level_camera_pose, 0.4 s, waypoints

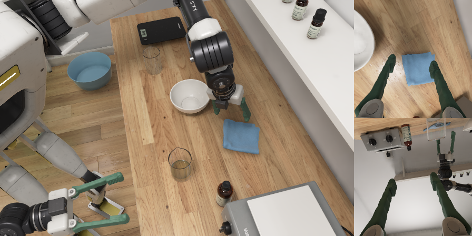R -178 637 241, 97 2 24, -24 0 97, 90. L 139 746 569, 26 95 18, 89 -16 -43, 90. Camera 828, -5 80 60, 100 6 0
R456659310597502524476500597090 L535687392526595518589484457090

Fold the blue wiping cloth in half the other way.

L546689387530593521594475476048
